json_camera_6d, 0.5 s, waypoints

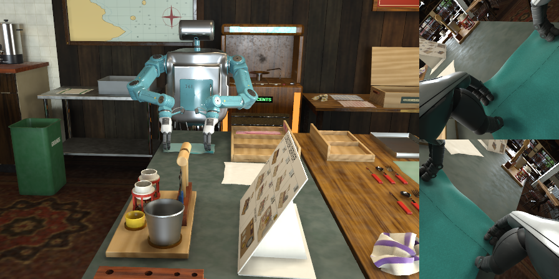R -206 28 1945, 0 93 38, -1 38 -93, 36, tips 15 21 124, 21 72 125, 4 72 125. L -8 32 1937, 0 92 38, 11 -38 92, 36, tips 15 -21 124, 21 -72 125, 4 -72 125. Base. Camera 601, 1 -96 -28
{"right": {"position": [-0.206, 0.028, 1.945], "rotation": [1.000, 0.004, -0.007, -0.008, 0.379, -0.925], "gripper": 0.036, "thumb": [0.015, 0.021, 0.124], "index": [0.021, 0.072, 0.125], "middle": [0.004, 0.072, 0.125]}, "left": {"position": [-0.008, 0.032, 1.937], "rotation": [-0.994, -0.039, 0.101, 0.108, -0.379, 0.919], "gripper": 0.036, "thumb": [0.015, -0.021, 0.124], "index": [0.021, -0.072, 0.125], "middle": [0.004, -0.072, 0.125]}, "base": [0.000, 0.000, 0.000]}

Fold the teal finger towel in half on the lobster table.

{"right": {"position": [-0.206, 0.031, 1.952], "rotation": [1.000, 0.005, -0.006, -0.008, 0.383, -0.924], "gripper": 0.036, "thumb": [0.015, 0.021, 0.124], "index": [0.021, 0.073, 0.125], "middle": [0.004, 0.073, 0.126]}, "left": {"position": [-0.008, 0.035, 1.942], "rotation": [-0.994, -0.039, 0.101, 0.108, -0.381, 0.918], "gripper": 0.036, "thumb": [0.015, -0.021, 0.124], "index": [0.021, -0.073, 0.125], "middle": [0.004, -0.072, 0.125]}, "base": [0.000, 0.000, 0.000]}
